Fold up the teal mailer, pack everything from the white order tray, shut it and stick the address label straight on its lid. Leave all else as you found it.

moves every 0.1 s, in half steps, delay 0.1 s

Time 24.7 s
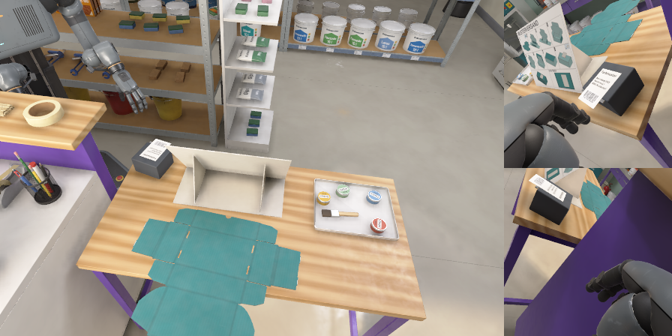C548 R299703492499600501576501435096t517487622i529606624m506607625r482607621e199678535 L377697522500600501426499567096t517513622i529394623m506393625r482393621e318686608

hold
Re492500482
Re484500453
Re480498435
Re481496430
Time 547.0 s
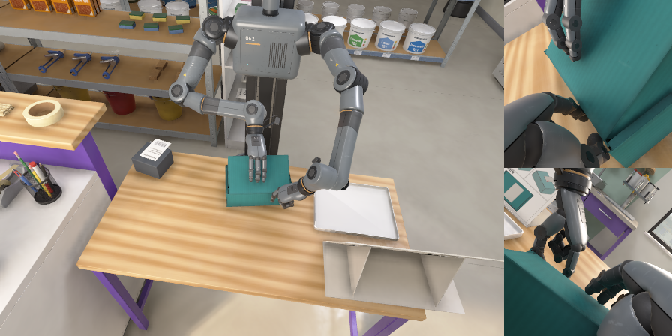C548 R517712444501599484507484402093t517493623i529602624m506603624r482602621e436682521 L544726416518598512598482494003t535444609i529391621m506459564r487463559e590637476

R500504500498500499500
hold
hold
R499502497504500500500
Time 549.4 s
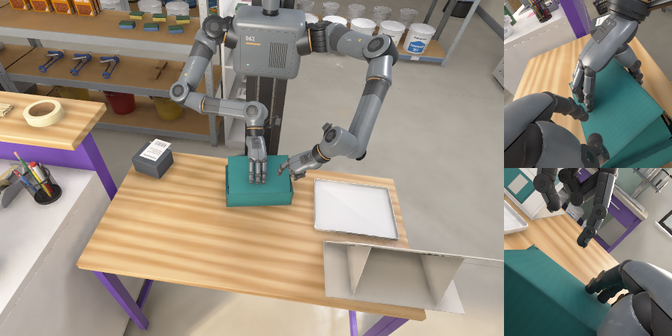C548 R517712444500600493507493401094t517493623i529603624m506604624r482602621e437681519 L548698430507598520599490514003t535444609i529391621m506459564r487463559e611614485

Re498498496 L497504572506482506500e540476538
Ri499493502 L496520570505486503500e542498532
L498524547503492502500e531512518
Rm500494500 L497522524e515516506
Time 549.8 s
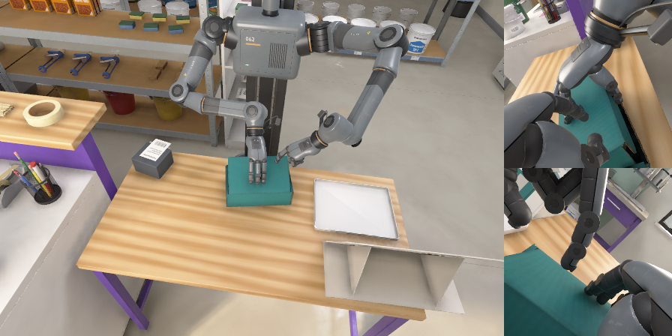C548 R517712444500600493507493400092t517493623i529601625m506602625r482602621e437680518 L547700445502597524597492525003t535444609i529391621m506459564r487463559e621610493

L497518512e504512500
L499516506e503508499
Ri499495501m500495500 L500514507e500504500
L500512507
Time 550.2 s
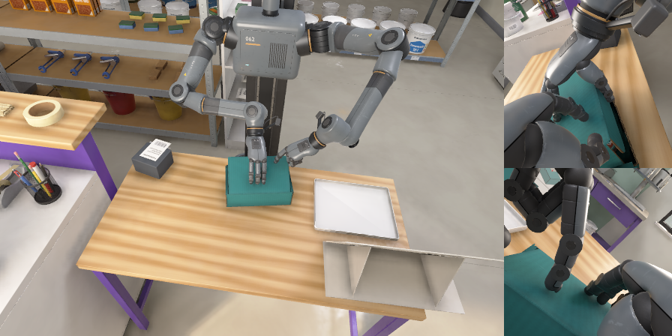C548 R517712444500600493507493400092t517492623i529601625m506602625r482602621e437680518 L547703448501597524596492525003t535444609i529391621m506459564r487463559e623612494

L499510506
Ri500496501 L497512505
Ri500497501m500496501 L499514506
Rm500497501 L499514506
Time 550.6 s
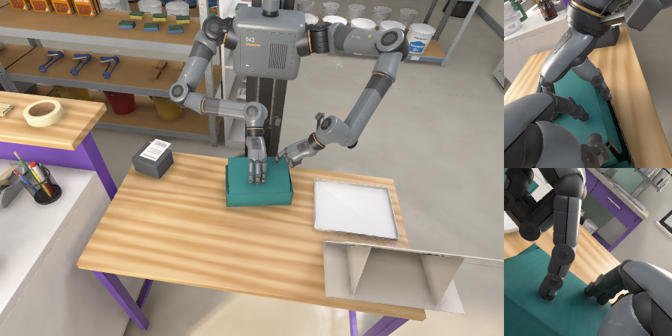C548 R517713444500600494507494400092t517492623i528600625m506601624r482602621e437681518 L547706449501597524596493526003t535444609i529390621m506459564r487463559e623613494

Ri500498501 L500512504
hold
hold
Ri500498500
R499504502 L499504502
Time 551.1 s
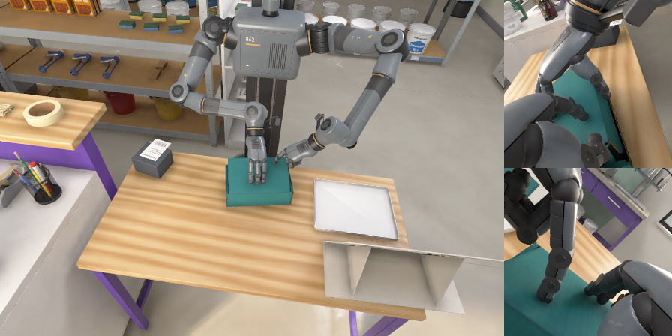C548 R517713444500600494507494400093t517492622i529601625m506602625r482602621e437681518 L547707450500597524596493526003t535444609i530390621m506459564r487463559e623614494

R499498506i500498500
R495490513503500499500i500499500 L496506502
R479472520494502499500i500500499m500498500 L496508502
R462458522482504499500t499501500i500503498m500502499 L498508503
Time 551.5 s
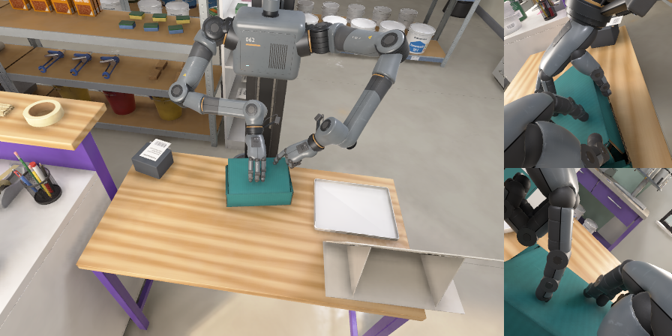C548 R516711446500600493507493400086t517495623i528597626m506599625r482602621e436681519 L547707450500597524596493526003t535444609i529390621m506459564r487463559e623614494

R450458517477506500500t500497500i501506498m500503499 L499510506
R445466511475508499500t500496500m500503499e453490540 L499514509
R444476509477508500500m500502500 L500518507
R442486512477508500500 L499520506
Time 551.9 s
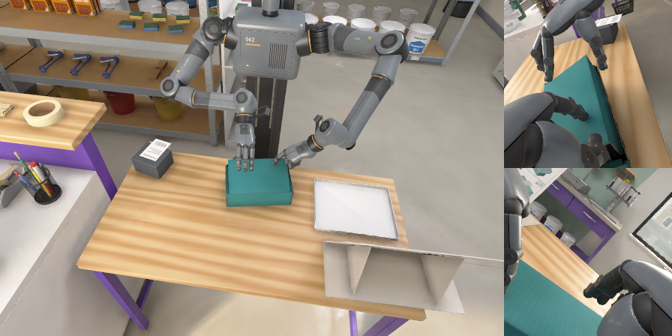C548 R505703449500597476502476403091t517492623i528598626m506602624r482602621e426680526 L547709451500597524596493526003t535444609i530390620m506459564r487463559e623614494

R441492521476508502500 L500522504
R442494531476508502500 L500520504
R444494544476508502500e456486571 L501518503
R447496555477506503500e455478576 L501518503
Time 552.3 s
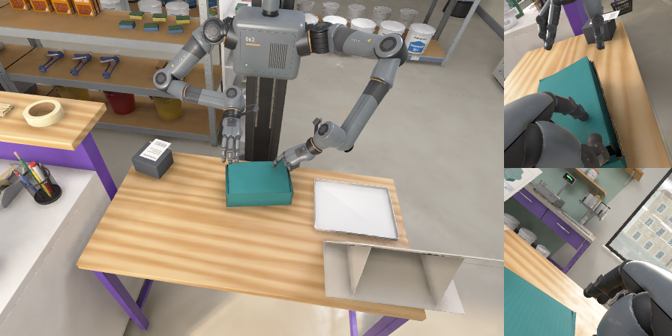C548 R492700454497591458496458409092t517492623i528598626m506603625r482602621e417679540 L547713452501597524596493525003t535444609i530390620m506459564r487463559e623616493

R449500563477506503500e459476585 L501518503
R453502563478506501500e466474582 L501516503
R473504542486504501500 L501514503
R492504514 L499510502
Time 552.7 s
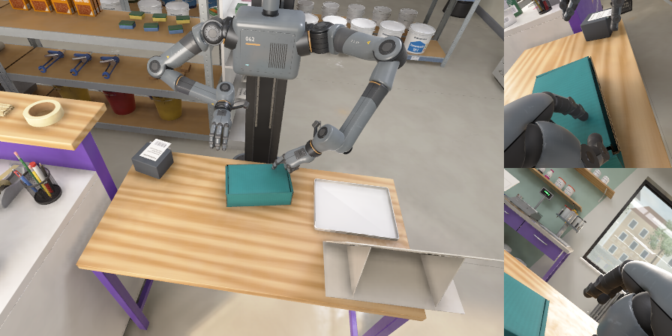C548 R481700466494583444493444417092t517491623i528598626m506603625r482602621e408674557 L547717452501597524596493525004t535444609i530389620m506459564r487463559e623618492

R498502499 L500506500
hold
L500502500
hold
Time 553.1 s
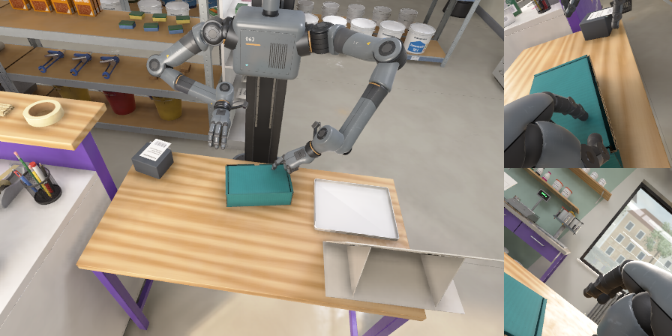C548 R481700467494582443493443418092t517491623i528598626m506603625r482602621e407673560 L547718453501597525597493525004t535444609i530389620m506459564r487463559e623619492

R496500502t500505500i500502499m500497500r500497500 L500498500
R478502517490504501500t500510501i500497499m500492500r501492500 L500480500
R458502536477508503500t500513500i499493499m500488500r501488500 L502460501500500500500
R449506547472508504500t500512500m500488500r501488500 L501458498496494502500
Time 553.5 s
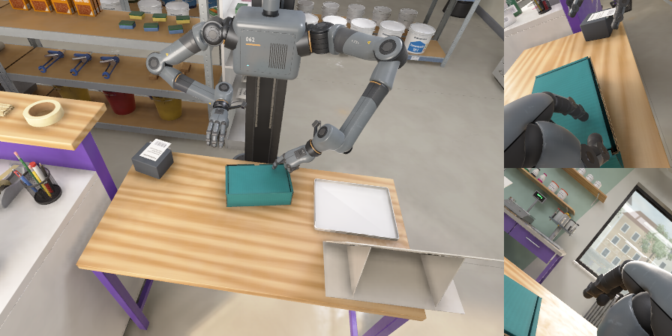C548 R477700469492579439492439421081t517498624i528595626m506597625r483597621e406672562 L547715452501597525596493525003t535444609i530390621m506459564r487463559e623618492

R451510548472508504500t500510500i499493499m500488500r501488500e482464545 L501466494493490508500
R450514542472508504500t500512500i499491499m500488500r501488500 L501476487492488509500
R448514537474508505500t500512500i499490500m500488500r501488500 L502482480493488508500
R447518538473508507500t500510500i499489500m500488500r501489500 L500484477493488508500
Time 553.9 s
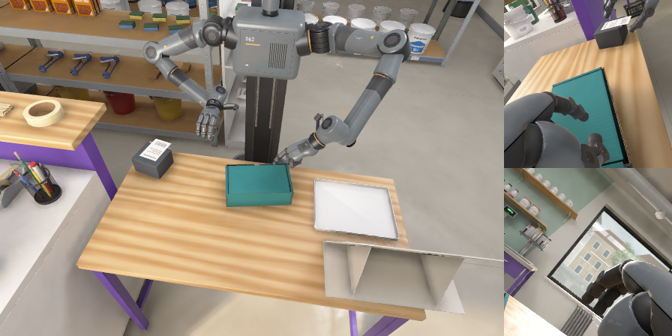C548 R466702479485564425490423437054t517513624i527584625m506582625r484581621e402664573 L547708450494598519594499533003t535444609i529390621m506459564r487463559e627615497

R446520545473510507500t500503500i499489500m500495500r500495500 L499488478492490509500
R442524547474510508500t500502500i500495500m500496500r500496500 L500494481492490509500
R440528546474510508500t500502500i500496500m500498500 L497498482491488507500
R441530544473510507500 L497502482491488507500
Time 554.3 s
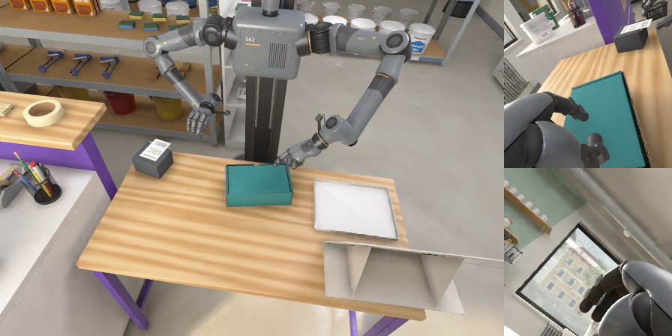C548 R453706488477546415491411454038t517519624i526574625m506574625r485573621e401660579 L546706446487598513591507540003t535444609i529390621m506459564r487463559e629617499

R442528540473510507500t500509498i500494499m500496499 L494502483491488507500
R438530533474510508500t500502500i500498500m500499500e507514504 L491502483491488507500
R434530526474510508500i500501500 L490502482491488507500
R432532520477508507500i500502500m500502500 L491502481490488508500
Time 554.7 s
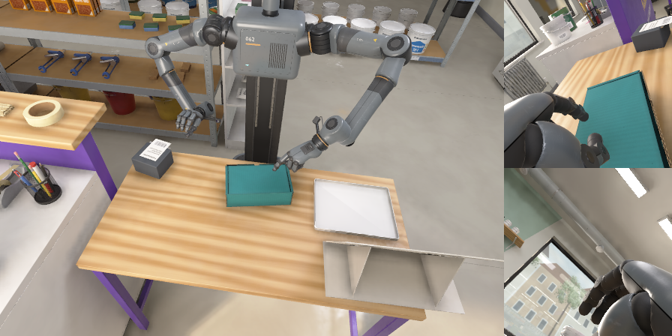C548 R440711496469527409494404474030t517524623i526570625m506571624r485572621e403662582 L544706441481598505587514548003t535444609i529390621m506459564r487463559e631619500

R432536518479508508500t500498500m500501500 L491504481489488507500
R431536515476508509500 L491504481490488506500
R432534513479508508500 L490504482491490507500
R458522508488506505500 L493504489495494504500
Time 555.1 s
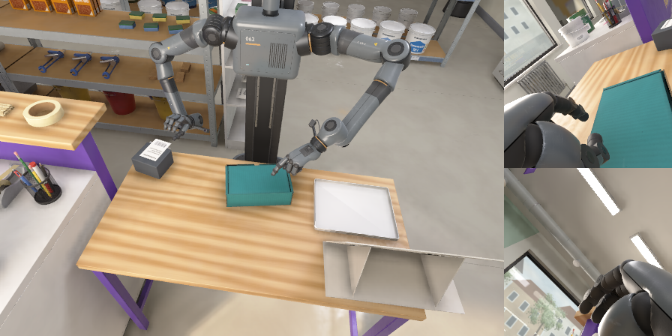C548 R424719499463508407499400492033t517522624i526572624m506572624r485572621e405668582 L542707437476597497581522554003t535444609i529390621m506459564r487463559e633624501

hold
R500500500
hold
R497500498500500500500t500503500i500498500m500498500r500497500
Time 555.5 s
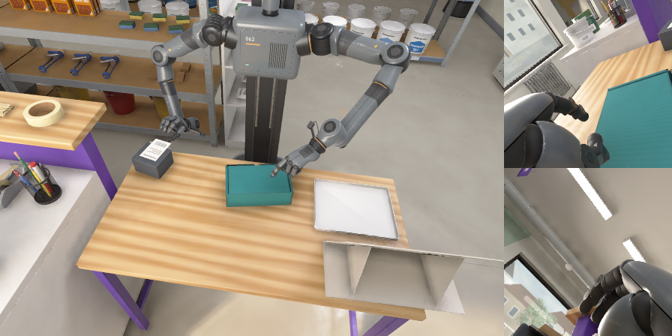C548 R421720500461504408500400495034t517521624i526572624m506572624r485572621e407671582 L541708435475597495580523555003t535444609i529390621m506459564r487463559e633627501

R477504488497500501500t500505500i500496500m500495500r500495500
R457508479t500505500r500495500
R457504475499500502500t500504500i500496500m500496500
R468500472t500506499m500499500
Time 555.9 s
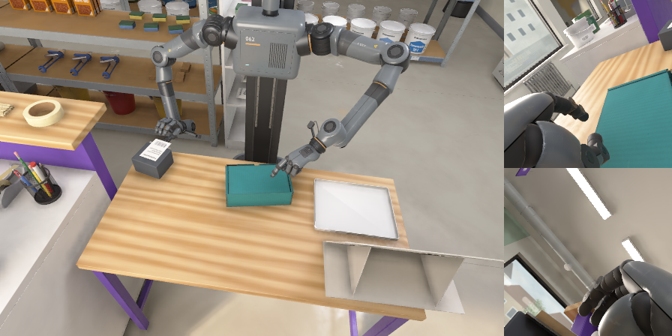C548 R415721497462503408501400497025t517526624i525568624m506568624r486568621e407671581 L541707436475597495580523555003t535444609i529390621m506459564r487463559e633627501

R480500474t500501500i500499500m500499500r500499500
R490500482t500504499i500498500m500498500
R494498490t501510498i500494499m500496499
R499500495t500498500i500500501m500500501
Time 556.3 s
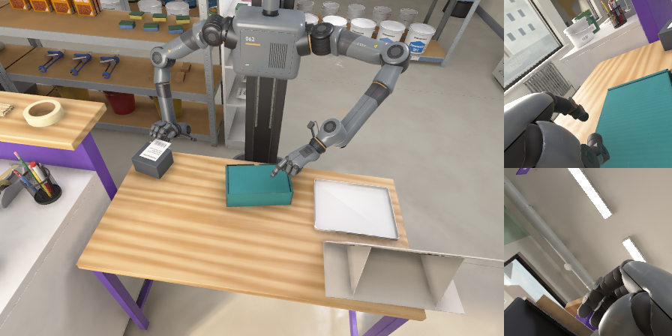C548 R411721492462503408501400497019t517530623i525566624m506566624r486566621e407672578 L541708436475597495580523555003t535444609i529390621m506459564r487463559e633627501

R499500497i500502500m500501500
hold
Ri500501500m500501500
hold
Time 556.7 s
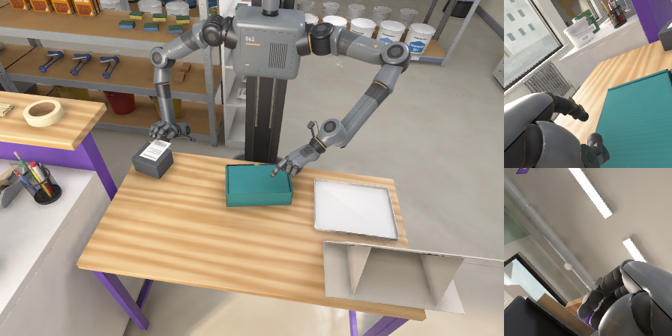C548 R411721492462503408501400497022t517527623i525566625m506566625r486566621e407672578 L541707436475597495580523555003t535444609i529390621m506459564r487463559e633627501

Rt500502500i500498500m500498500r500497500
R503498499t500504501i500495500m500495500r500495500
R505496499r500495500
R505498499t500504500i500495500m500495500r500495500
Rt500505500i500495500m500495500r500495500
Rt500505500i500495500m500495500r500495500
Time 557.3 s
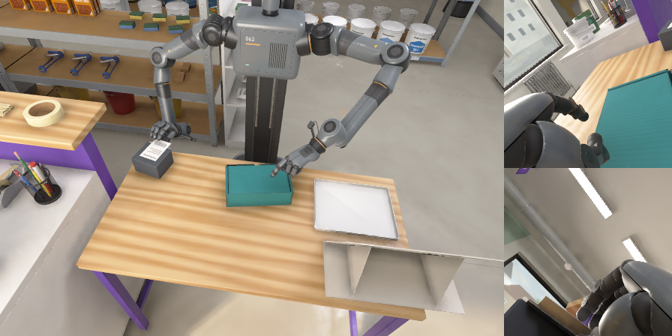C548 R411721491461503408501400496013t517531624i525561625m506561625r486561621e407672578 L541707436475597495580523555003t535444609i529390621m506459564r487463559e633627501

Rt500505500i500495500m500495500r500495500
Rt500505500i499495500m500495500r500495500
Rt500505500i499494500m500495500r500495500
Rt500505500
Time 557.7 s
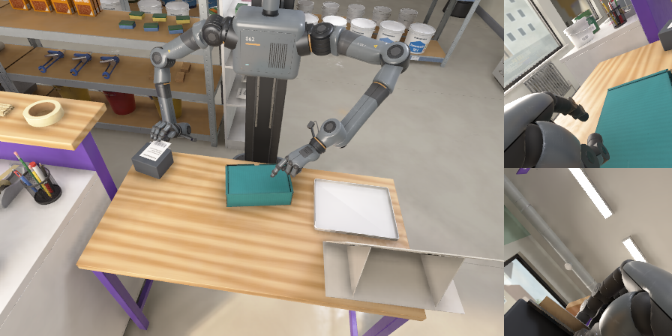C548 R411721491462503408501400497001t517537624i524555625m506555625r487555621e407672578 L541707436475597495580523555003t535444609i529390621m506459564r487463559e633627501

Rt500507498i500496498m500498499r500495500
Rt502519492i499490495m500495497
Rt504529485i499484492m500492495
Rt505530484i499482491m500490495
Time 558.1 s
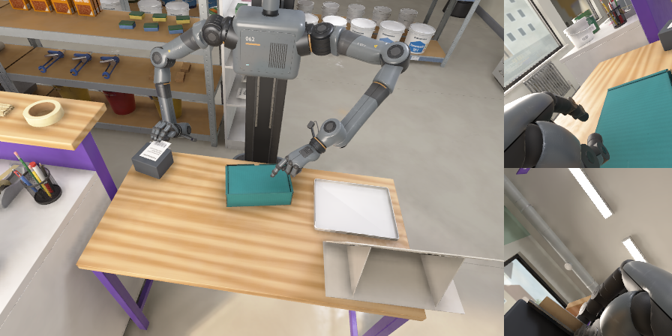C548 R411721491461503408501400497000t517540624i524553625m506553625r487549621e407672578 L541707436475597495580523555003t535444609i529390621m506459564r487463559e633627501

R502498504t505529485i498481491m500489494r500499500
R504496509
R506496513
R508494518
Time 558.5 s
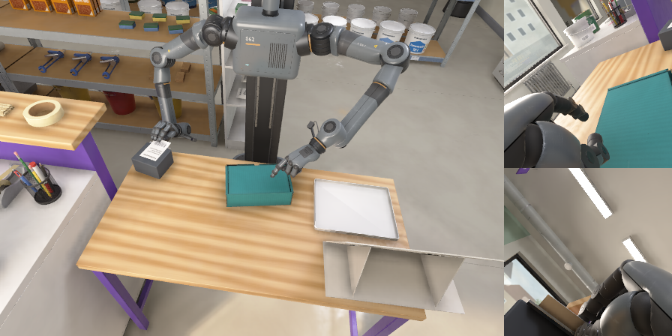C548 R411720491461503408501400497000t517542623i524553625m506553625r487548621e407671578 L541708435475597495580523555003t535444609i529390621m506459564r487463559e633627501

R507488516
R505484515
R505480512
R504476509
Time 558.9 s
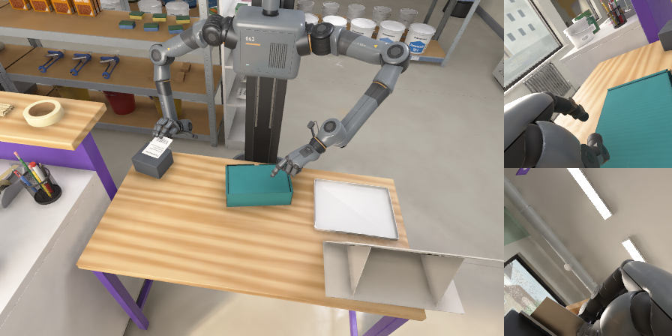C548 R413718495461503408501400496000t517542623i524553625m506553625r487548621e406669580 L541707436475597495580523555003t535444609i529390621m506459564r487463559e633627501

R504484505
R502494504
hold
hold
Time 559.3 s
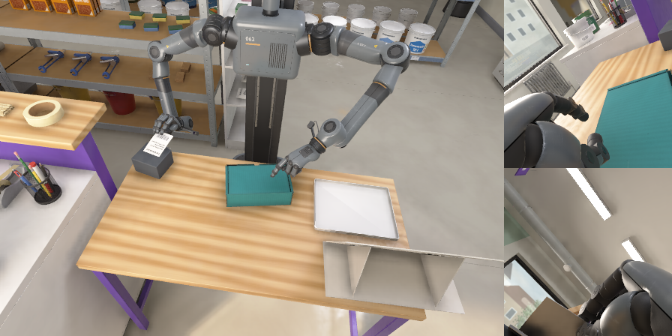C548 R414715496461503408501400496000t517542623i524553625m506553625r487548621e404666581 L541707436475597495580523555003t535444609i529390621m506459564r487463559e633627501

R510470499501496498500
R523442500501490498500
R533448499503490499500
R541466494503490499500
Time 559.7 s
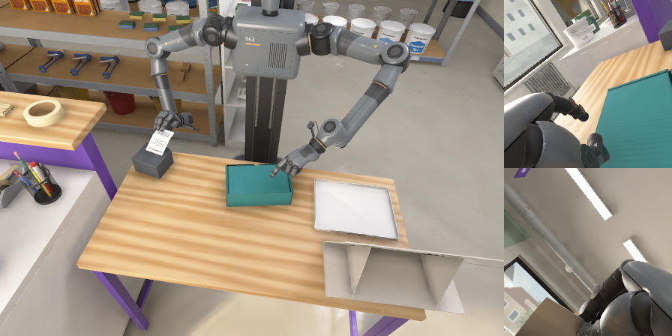C548 R416709496465504407500400496000t517542623i524553625m506553625r487548621e402660582 L541707435475597495580523555003t535444609i529390621m506459564r487463559e633627501

R549476487503490499500
R558480481503490499500
R567484477503490499500
R574484474501490498500
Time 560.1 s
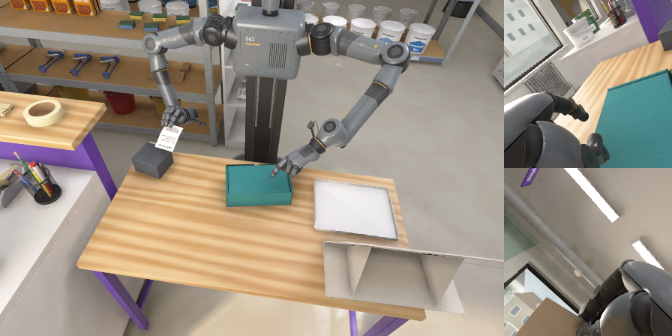C548 R427703494471507404500400493000t516542623i524553625m506553625r487548621e401657581 L541708436475597495580523555003t535444609i529390621m506459564r487463559e633627501

R575488472502490497500
R576492470504490498500m500488494
R575494468503490499500
R570494467503490499500
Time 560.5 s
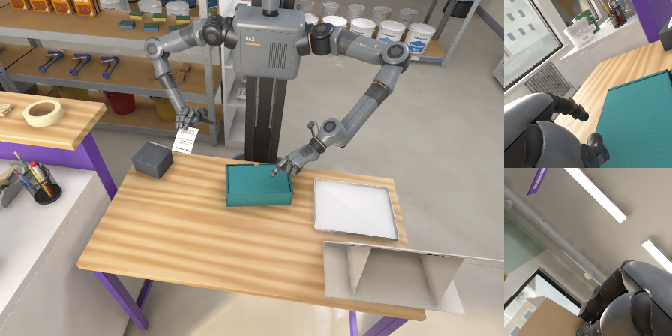C548 R444700488478509403499400491000t516542623i524553625m506553625r487548621e403663578 L541707436475597495580523555003t535444609i529390621m506459564r487463559e633627501

R564498466504490498500
R560500461504490498500
R556500456504490500500
R553500450504490500500
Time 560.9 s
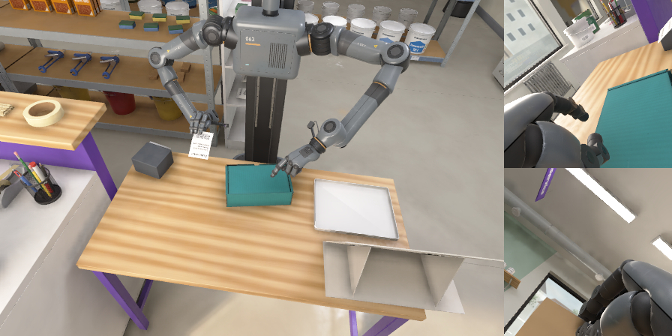C548 R459699480485511402498401489000t516542623i524553625m506553625r487548621e406672574 L541707436475597495580523555003t535444609i529390621m506459564r487463559e633627501

R549500445503490499500
R548500442503492499500
R548500442504492498500
R547500444504490498500
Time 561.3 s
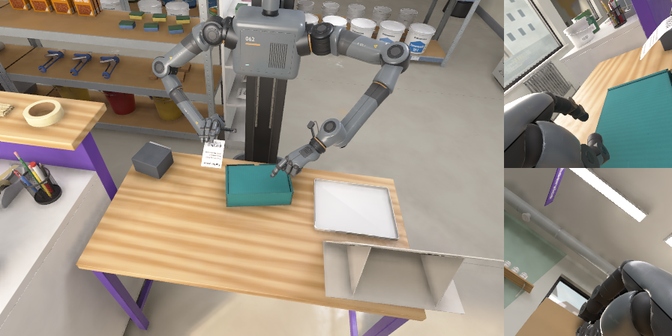C548 R471700468491513401499401487000t516542623i524553625m506553625r487548621e411679566 L541707436475597495580523555003t535444609i529390621m506459564r487463559e633627501

R548500450503490499500
R553500457503492499500
R556500464504492498500
R558500472504492498500
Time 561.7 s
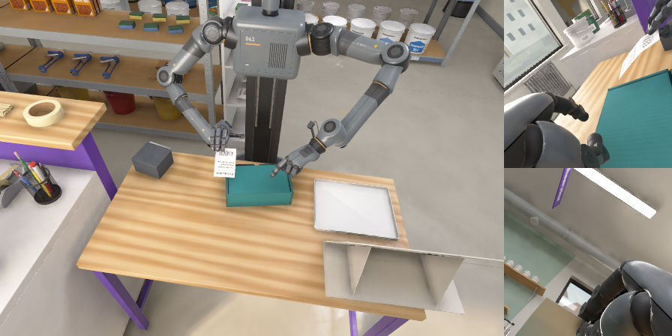C548 R482700456498515401499401485000t516542623i524553625m506553625r487548621e417685557 L541707435475597495580523555003t535444609i529390621m506459564r487463559e633627501

R562502481503492499500
R567506489503492499500t506528486i498481490m500488493
R570508495503494499500
R568510499503494499500e536522475
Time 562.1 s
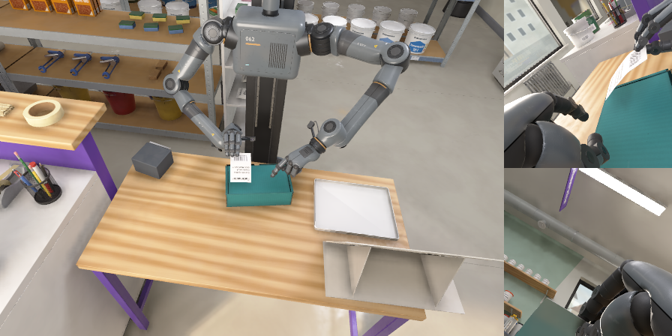C548 R496700452504517402498401483000t516542623i524553625m506553625r487548621e424691551 L541707435475597495580523555003t535444609i529390621m506459564r487463559e633627501

R544506500
hold
hold
hold
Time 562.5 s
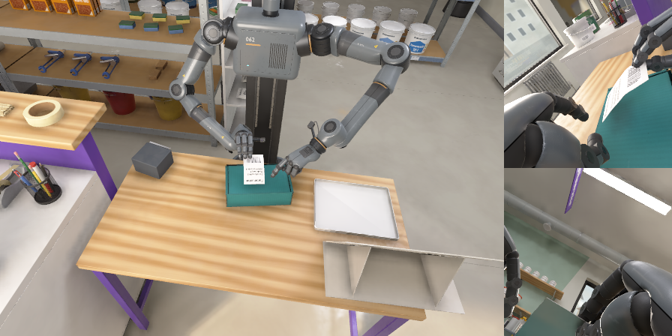C548 R506702451506518402499402482000t517542623i524552624m506553624r487548621e430694547 L542708435475597495580523555003t535444609i529390621m506459564r487463559e633627501

hold
hold
R501512498496500500500
R500522496490502497500
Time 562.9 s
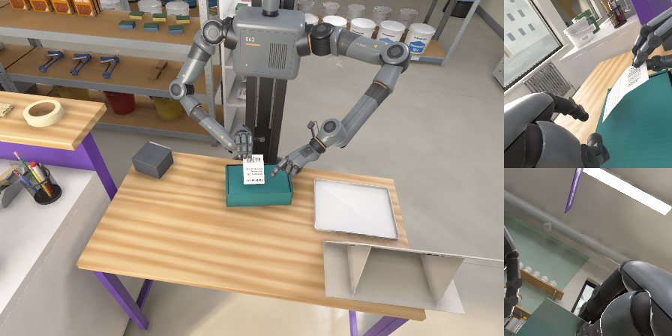C548 R506702452506518402498402482000t517542623i524552624m506553624r487548621e429694547 L541707435475597495580523555003t535444609i529390621m506459564r487463559e633627501

R501524494489502496500
R500524496490502497500
R500524496490502497500
R500520496490502497500
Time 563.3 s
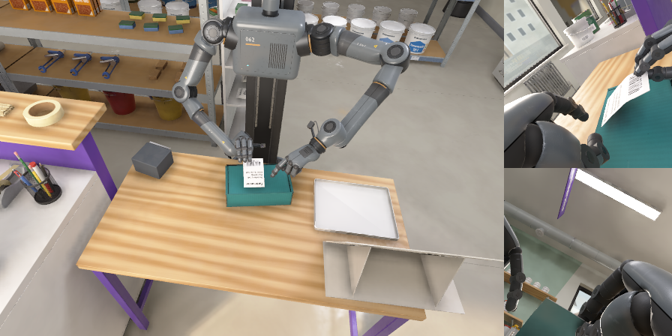C548 R506707450505511401496401489000t517542623i524552624m506553624r487548621e434696545 L541708435475597495580523555003t535444609i529390621m506459564r487463559e633627501

R501512498
hold
hold
hold
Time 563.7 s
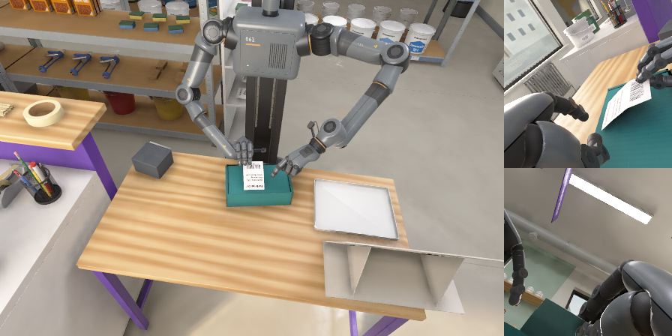C548 R506709450505506400494400494000t517542623i524552624m506553624r487548621e437697544 L541707435475597495580523555003t535444609i529390621m506459564r487463559e633627501

R499504502507498500500 L478500498503500495500
R499508502513498498500 L459502494509500489500
R497510501514500499500 L453502493512500484500
R497510501514500499500 L457504493510498483500
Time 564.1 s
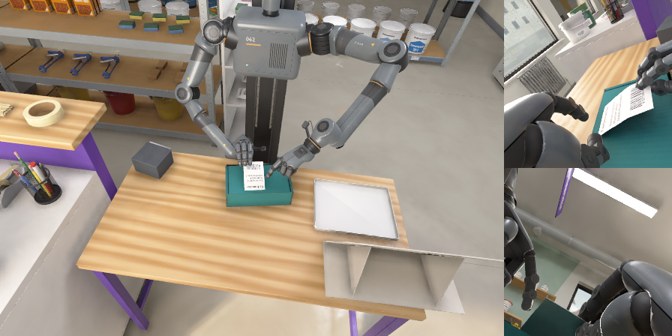C548 R506711450506512401494401487000t517542623i524552624m506553624r487548621e436696545 L536708435480598499581517556003t535444609i529390621m506459564r487463559e628623496

R498510503514498499500 L463508496509498485500
R500508504514498499500 L465512500509500485500
L463518499509502485500
R500502500503500499500 L467524497511500486500
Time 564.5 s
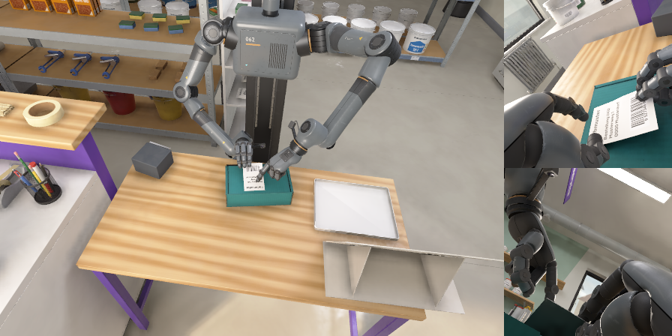C548 R506713451506523403494403477000t517542623i524552624m506553624r487548621e434696547 L528710435492599507582503557003t535444609i529390621m506459564r487463559e612612486

L480516498
R500500500 L493504500
L502500501498500499500
hold
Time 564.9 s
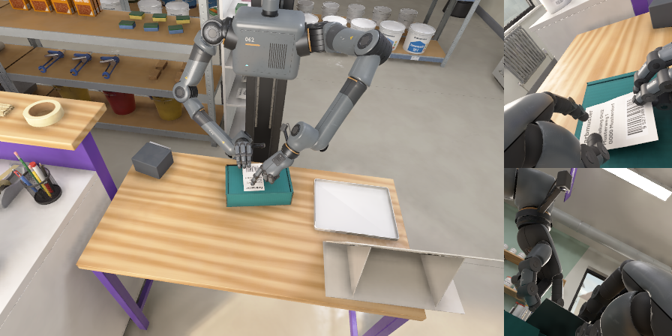C548 R505713451506523403493403477000t517542623i524552624m506553624r487548621e434696548 L524713434497599511582496557003t535444609i529390621m506459564r487463559e602609482

hold
hold
Rt507528486m500487493
L502504504
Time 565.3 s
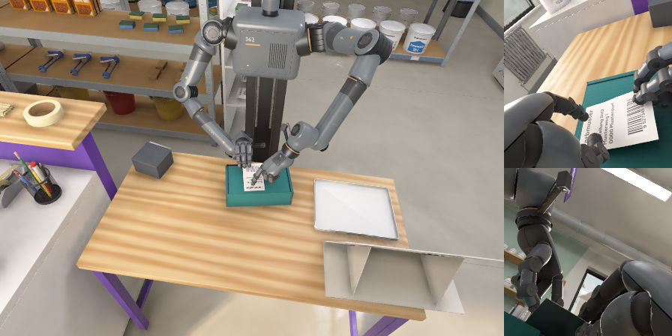C548 R506713451506523403493403477000t517542623i524552624m506553624r487548621e434696548 L525713434498599510582496557003t535444609i529390621m506459564r487463559e602609482

L506510506
L505516503
L502516501
L500512500
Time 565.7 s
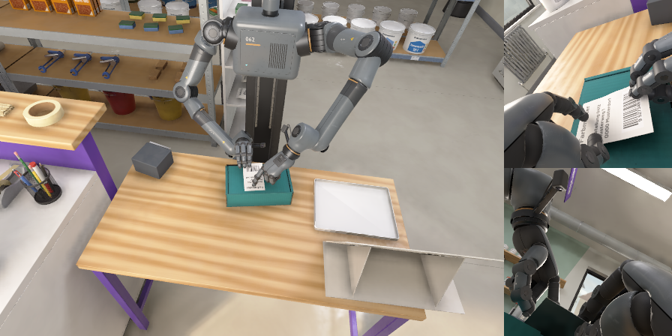C548 R506713451506523403493403477000t517542623i524552624m506553624r487548621e434696548 L526716435498599510582496557003t535444609i529390621m506459564r487463559e603611482

L500510500
L500508500
L500506500
hold
